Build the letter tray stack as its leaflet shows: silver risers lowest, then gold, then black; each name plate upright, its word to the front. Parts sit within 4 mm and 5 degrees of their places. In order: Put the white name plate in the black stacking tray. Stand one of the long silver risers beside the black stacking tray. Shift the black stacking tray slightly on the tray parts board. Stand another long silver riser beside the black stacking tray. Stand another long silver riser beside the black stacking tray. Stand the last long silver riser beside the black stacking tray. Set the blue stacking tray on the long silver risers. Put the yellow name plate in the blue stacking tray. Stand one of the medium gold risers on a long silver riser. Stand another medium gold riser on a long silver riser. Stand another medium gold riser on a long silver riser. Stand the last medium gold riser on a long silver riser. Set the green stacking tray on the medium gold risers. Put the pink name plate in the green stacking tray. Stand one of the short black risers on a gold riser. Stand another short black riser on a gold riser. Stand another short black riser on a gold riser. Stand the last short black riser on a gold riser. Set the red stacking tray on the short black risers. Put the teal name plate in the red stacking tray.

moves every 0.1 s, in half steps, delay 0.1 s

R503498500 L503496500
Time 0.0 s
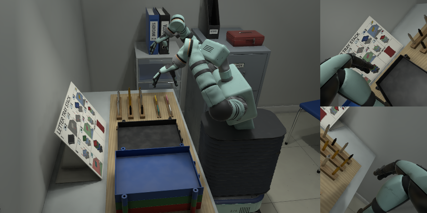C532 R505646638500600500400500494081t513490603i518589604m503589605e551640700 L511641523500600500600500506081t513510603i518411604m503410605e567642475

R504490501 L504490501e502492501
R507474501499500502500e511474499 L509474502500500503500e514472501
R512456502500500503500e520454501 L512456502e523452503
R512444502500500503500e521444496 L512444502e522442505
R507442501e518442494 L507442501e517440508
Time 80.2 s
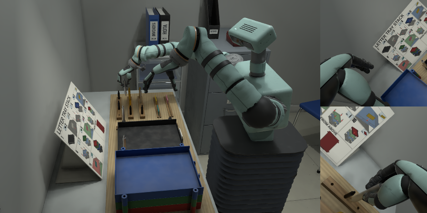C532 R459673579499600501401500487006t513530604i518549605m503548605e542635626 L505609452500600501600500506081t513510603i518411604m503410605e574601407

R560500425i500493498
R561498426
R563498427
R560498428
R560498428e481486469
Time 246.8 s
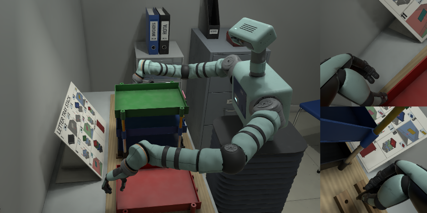C532 R465686569500600500411500454006t513528604i518546606m503546605e542665620 L465697420499600501599501513029t512482604i518440605m504440605e561643405

R500404500
R502402501
R503402502
R503400502e479446481
R506402499
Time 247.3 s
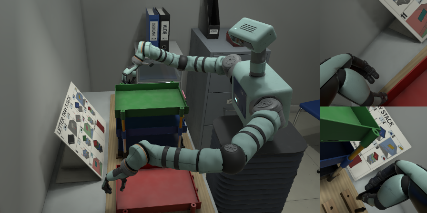C532 R465660569500600500411500454006t513528604i518546606m503546605e537649618 L465697420499600501599501513029t512482604i518440605m504440605e561643405

R505404494t502508498i499494498
R505412478
R505424458
R504452434499500502500
R502478417
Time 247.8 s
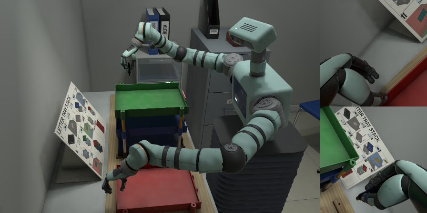C532 R466638564500600500411500454006t514528605i518546606m503546605e533637612 L465697420499600501599501513029t512482604i518440605m504440605e561643405

R503494410t501507498
R505500407499500504500i500495498m500498499
R507500408
R508500409t501506498
R508498407t501507498
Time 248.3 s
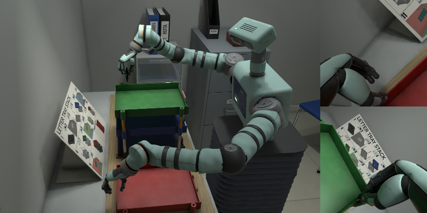C532 R466637539498600500411498454006t514528605i518546606m503546605e528633597 L465697420499600501599500513029t512482604i518440605m504440605e561643405

R508498407498500503500
R507500408t501509497i499494497
R505500410t501510497i499493497m500497499
R507498411498500503500
R507498411t501510497
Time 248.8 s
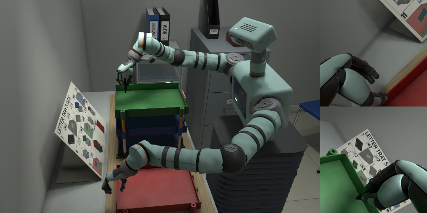C532 R466637512498600499411497454005t514528604i518546605m503546605e526629577 L465697420499600501599501513029t512482604i518440605m504440605e561643405

R505496420
R505496430
R505496440498500503500t500510497
R504498450i499492497
R503502464
